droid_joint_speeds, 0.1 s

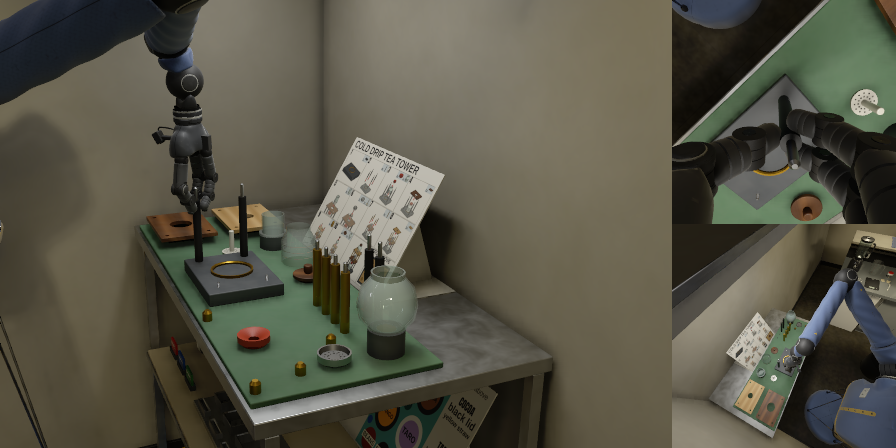R joints 119 22 -107 125 -69 17 138, 583 8 179, 3 3 -100, 59 81 4, 2, tips 0 -13 176, 15 11 177, -15 13 177. Torso joints 600. Base. Camera 482 -1605 643, 24 92 -31, 97 -25 1

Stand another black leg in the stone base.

[-0.02, -0.01, 0.05, 0.02, -0.05, -0.01, 0.66, 1.00, 0.000, 0.000, 0.000, 0.000, 0.000, 0.000, 0.000, 0.000, 0.000, -0.003, 0.000, 0.000, 0.00]
